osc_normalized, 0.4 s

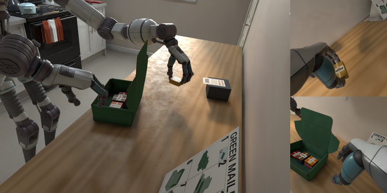R 714 -302 1030, 3 35 -93, 91 38 17, 59, tips 21 18 153, 30 98 155, 6 98 155. L 907 190 944, 4 -13 -99, -94 33 -8, 57, tips 21 -19 153, 30 -96 154, 6 -97 154. Base. Camera 1086 -781 1416, -29 80 -52, 92 38 7

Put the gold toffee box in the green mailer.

[0.283, 0.070, 0.063, 0.308, 0.256, 0.033, 0.00, 0.000, 0.000, 0.000, 0.000, 0.000, 0.000, 0.000, 0.000, 0.000, -0.437, 0.116, 0.058, 0.001, 0.000, 0.198, 0.29, 0.000, 0.000, 0.000, 0.000, 0.000, 0.000, 0.000, 0.000, 0.000, 0.000, 0.000, 0.000]
